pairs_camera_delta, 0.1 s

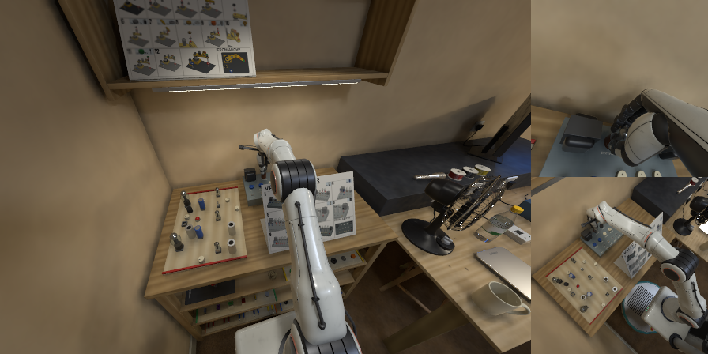R -16 -44 1069, -3 80 60, 13 -59 79, 17, tips 21 46 176, 33 80 178, 8 89 177, -15 62 79, -31 59 72. Base. Camera 1545, 0 -79 -61

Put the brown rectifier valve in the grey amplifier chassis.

position x=+0 y=-1 z=+0 rotation rx=-0.1 ry=+0.1 rz=+0.1 grip=-14 thumb thumb_x=+0 thumb_y=+0 thumb_z=-1 index index_x=+0 index_y=-1 index_z=+0 middle middle_x=+0 middle_y=-1 middle_z=+0 ring ring_x=+0 ring_y=+0 ring_z=+0 little little_x=+0 little_y=+0 little_z=+1 | base forward=+0 left=+0 turn_left=+0.0
